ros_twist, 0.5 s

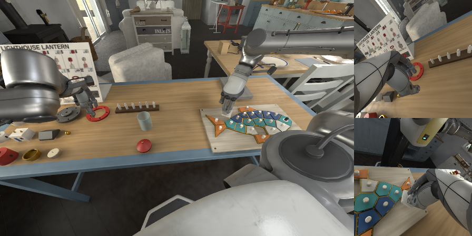R 373 -410 71, 2 -3 -100, -39 92 -4, 0, tips 17 41 134, 26 61 136, 7 52 135, -11 47 60. L 584 118 110, 0 0 -100, -100 0 0, 35, tips 14 -25 134, 25 -76 135, 7 -76 135, -11 -43 71. Base. Head -26 48. Camera 125 -36 438, 60 -29 -74, -44 -90 0

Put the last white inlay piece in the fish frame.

right_twist: {linear: {x: -0.181, y: -0.142, z: 0.001}, angular: {x: -0.04, y: 0.06, z: 0.76}}
right_gripper: {position: 0.000}
right_thumb: {thumb_x: 0.000, thumb_y: 0.000, thumb_z: 0.000}
right_index: {index_x: 0.000, index_y: 0.000, index_z: 0.000}
right_middle: {middle_x: 0.000, middle_y: 0.001, middle_z: 0.003}
right_ring: {ring_x: 0.000, ring_y: 0.000, ring_z: 0.000}
left_twist: {linear: {x: 0.000, y: 0.000, z: 0.000}, angular: {x: 0.00, y: 0.00, z: 0.00}}
left_gripper: {position: 0.036}
left_thumb: {thumb_x: 0.000, thumb_y: 0.000, thumb_z: 0.000}
left_index: {index_x: 0.000, index_y: 0.000, index_z: 0.000}
left_middle: {middle_x: 0.000, middle_y: 0.000, middle_z: 0.000}
left_ring: {ring_x: 0.000, ring_y: 0.000, ring_z: 0.000}
cmd_vel: {linear: {x: 0.000, y: 0.000}, angular: {z: 0.000}}
head: {pan: 0.00, tilt: 0.00}
